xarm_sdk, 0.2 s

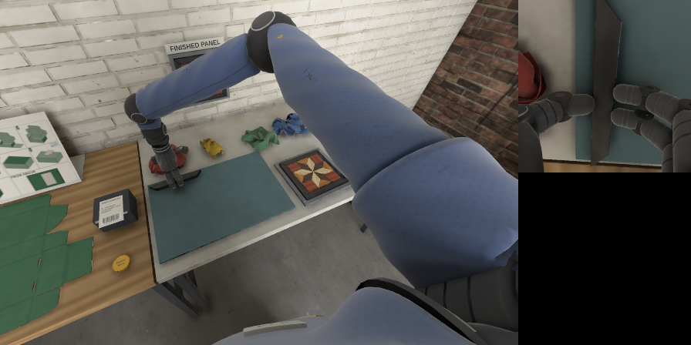R 806 122 825, 0 0 -100, -99 -14 0, 19, tips 0 -23 158, 15 19 160, -15 19 160. Camera 133 -27 1536, 63 -21 -74, -31 -95 0
arm.set_servo_cartesian([806.3, 122.2, 824.5, 179.9, -0.1, -82.1])
arm.set_gripper_position(105)
arm.move_thumb(0.0, -22.7, 158.4)
arm.move_index(15.2, 18.6, 159.9)
arm.move_middle(-15.2, 18.5, 160.2)

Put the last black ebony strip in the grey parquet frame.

arm.set_servo_cartesian([806.5, 121.8, 826.2, 179.9, -0.1, -82.1])
arm.set_gripper_position(18)
arm.move_thumb(0.0, -19.3, 157.2)
arm.move_index(15.2, 18.1, 159.3)
arm.move_middle(-15.2, 17.5, 159.4)
